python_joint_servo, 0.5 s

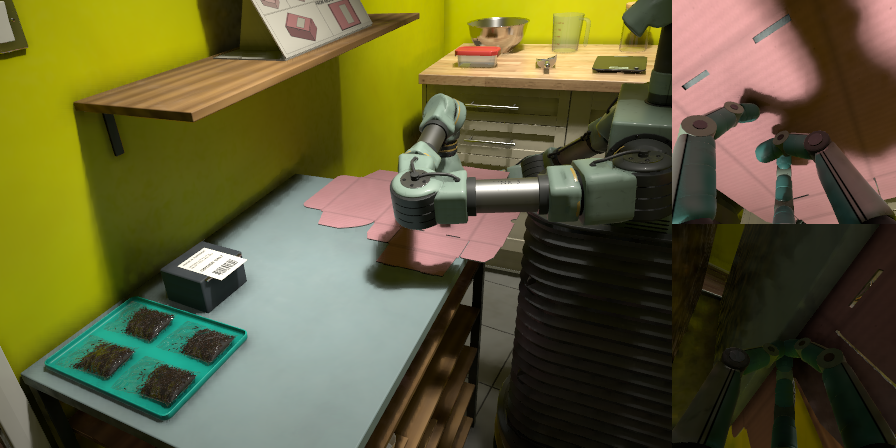R joints 41 26 -43 53 -50 98 43, 547 -96 775, 2 93 38, 0 -38 93, 0, tips 0 -5 146, 5 3 146, -4 3 147. L joints 84 21 -74 110 -138 132 40, 431 52 817, -1 -1 -100, 100 1 -1, 47, tips 0 -21 120, 31 -19 146, -33 -19 146. Torso joints 186. Base. Camera 81 1142 1413, 45 -75 -48, -88 -47 -8
right.servo_j([0.711, 0.449, -0.758, 0.923, -0.876, 1.707, 0.750])
right.gripper.move(0.000)
right.move_thumb(0.000, -0.005, 0.146)
right.move_index(0.005, 0.003, 0.146)
right.move_middle(-0.004, 0.003, 0.147)
left.servo_j([1.470, 0.372, -1.292, 1.923, -2.412, 2.298, 0.703])
left.gripper.move(0.047)
left.move_thumb(0.000, -0.021, 0.120)
left.move_index(0.031, -0.019, 0.146)
left.move_middle(-0.033, -0.019, 0.146)
torso.move(0.186)
base.move(0.000, 0.000, 0.000)

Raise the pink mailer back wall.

right.servo_j([0.818, 0.408, -0.787, 0.806, -0.976, 1.876, 0.452])
right.gripper.move(0.049)
right.move_thumb(0.000, 0.024, 0.123)
right.move_index(-0.031, -0.018, 0.109)
right.move_middle(0.033, -0.019, 0.107)
left.servo_j([1.465, 0.370, -1.307, 1.927, -2.425, 2.296, 0.709])
left.gripper.move(0.048)
left.move_thumb(0.000, -0.021, 0.119)
left.move_middle(-0.034, -0.019, 0.148)
